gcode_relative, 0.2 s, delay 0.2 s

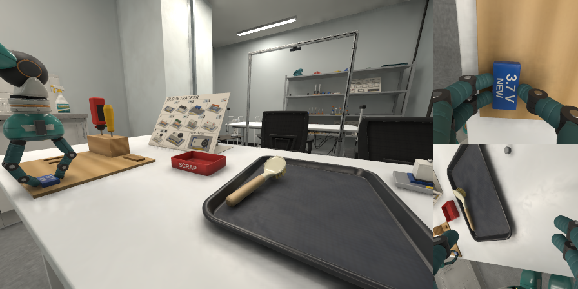R 436 -257 960, 23 60 -77, -27 -72 -64, 109, tips 0 -64 145, 12 63 146, -12 62 147. L 232 589 778, 0 0 -100, 100 6 0, 26, tips 0 21 145, 12 -21 146, -12 -22 146. Base. Head 34 12. Camera 168 53 927, 81 55 -20, 56 -83 0

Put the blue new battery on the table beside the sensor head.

T1 G91 G1 X0.0 Y0.0 Z0.0 A0.0 B0.0 C0.0 S109.8
T2 G91 G1 X0.3 Y1.4 Z12.5 A0.0 B0.0 C0.0 S11.2
